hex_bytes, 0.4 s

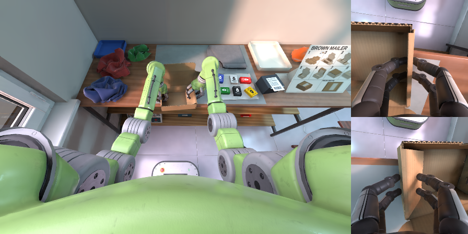R 116 675 490, -24 97 -2, -97 -24 -9, 33, tips 18 -26 145, 18 23 146, -18 22 145, -18 -26 145. L -96 685 470, 0 100 1, -100 0 -10, 3, tips 18 10 144, 18 -9 144, -18 -10 144, -18 9 144. Base. Head 0 64. Camera 725, 0 90 44, 100 0 0

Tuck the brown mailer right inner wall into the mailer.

8007DB82F94B800801C5E800800800800800800800800800800800800800800800800800800FFF800800800800800800800800800800800800800800800800800
